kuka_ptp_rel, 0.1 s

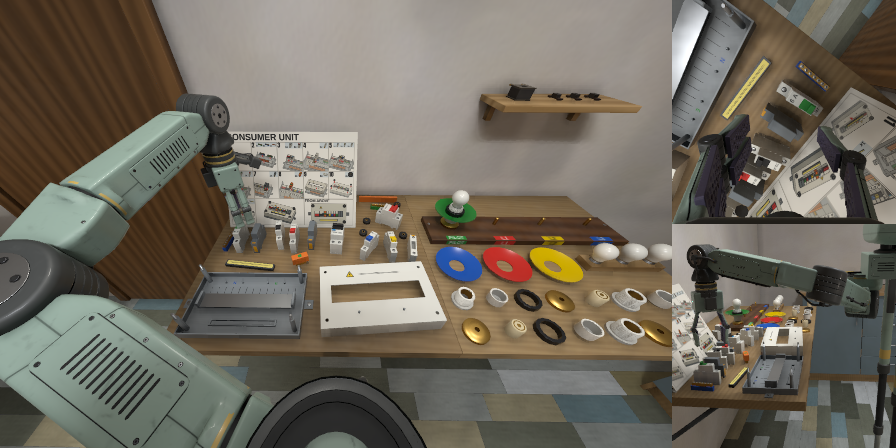R joints -73 106 80 85 74 101 42, 709 259 136, 0 0 -100, 84 55 0, 72. Torso joints 580. Base. Head 0 42. Camera 240 0 516, 74 0 -67, 0 -100 0

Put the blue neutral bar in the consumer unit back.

PTP_REL {A1 -0.33, A2 0.05, A3 0.35, A4 -0.45, A5 0.09, A6 -0.43, A7 -3.00}
GRIP(66.7)
